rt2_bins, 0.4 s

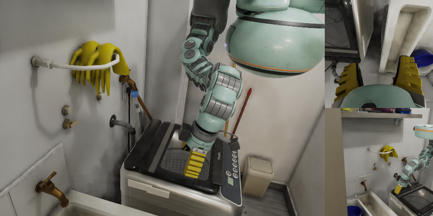R 210 422 1080, 24 0 -97, -23 97 -6, 72. Camera 187 894 1473, 20 -87 -46, -96 -26 8

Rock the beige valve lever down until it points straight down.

0 164 134 128 112 89 168 118
